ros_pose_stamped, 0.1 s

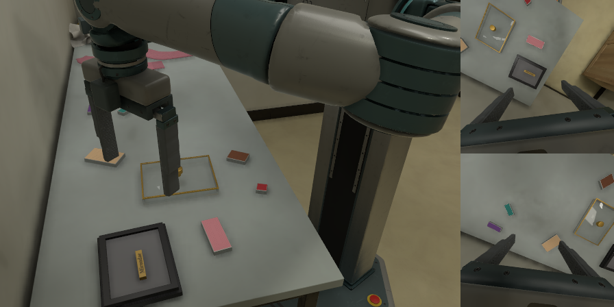R 457 -460 1006, -1 0 -100, 13 99 0, 117. L 627 74 1085, 0 0 -100, -25 97 0, 128. Base. Camera 820 553 1465, -50 -64 -58, -79 61 0
right_pose: {position: {x: 0.4572, y: -0.4599, z: 1.0063}, orientation: {x: -0.065, y: -0.998, z: -0.001, w: 0.003}}
right_gripper: {position: 0.1166}
left_pose: {position: {x: 0.6269, y: 0.0736, z: 1.0852}, orientation: {x: -0.127, y: 0.992, z: 0.000, w: 0.002}}
left_gripper: {position: 0.1280}
base: {forward: 0.0000, left: 0.0000, turn_left: 0.000}

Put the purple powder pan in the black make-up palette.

right_pose: {position: {x: 0.4568, y: -0.4952, z: 0.9921}, orientation: {x: -0.100, y: -0.995, z: 0.001, w: 0.000}}
right_gripper: {position: 0.1136}
left_pose: {position: {x: 0.5948, y: 0.0883, z: 1.0824}, orientation: {x: -0.191, y: 0.982, z: 0.004, w: -0.001}}
base: {forward: 0.0001, left: 0.0000, turn_left: 0.000}
